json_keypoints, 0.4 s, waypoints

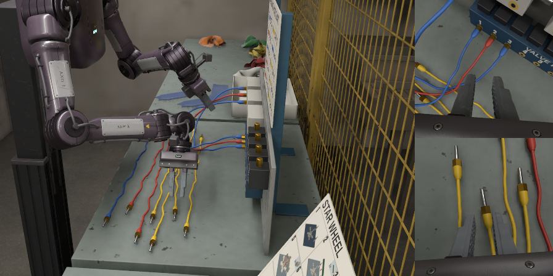R 403 -236 57, -1 -54 -84, -100 2 0, 20. L 478 86 214, 48 27 -84, 49 -87 0, 20. Base. Camera 546 -1401 771, -4 91 -42, 100 6 2
{"right": {"points": [404.2, -171.2, 157.4, 423.0, -236.6, 56.5, 382.6, -235.9, 56.6]}, "left": {"points": [421.1, 53.9, 314.4, 488.2, 68.0, 213.9, 468.5, 103.3, 213.9]}, "base": [0.0, 0.0, 0.000]}

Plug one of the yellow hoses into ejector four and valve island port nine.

{"right": {"points": [393.7, -179.0, 114.1, 418.1, -242.2, 13.0, 377.9, -245.3, 13.3]}, "left": {"points": [421.2, 54.2, 314.5, 488.2, 68.2, 213.9, 468.6, 103.4, 213.8]}, "base": [0.3, 0.0, 0.000]}
